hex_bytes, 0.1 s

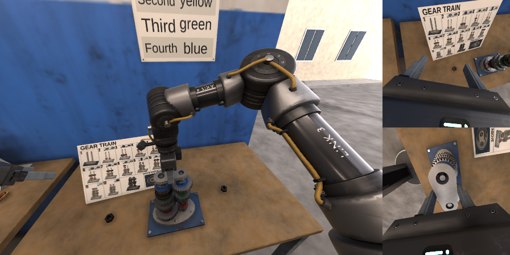R -79 393 331, 1 100 0, -19 1 98, 50. L -493 332 284, 15 77 63, 97 0 -22, 88. Base. Head -11 30. Camera 1448, 0 50 87, 100 0 0

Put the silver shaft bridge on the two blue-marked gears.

8027FB852800800800B91800800800800800800325800800800800800
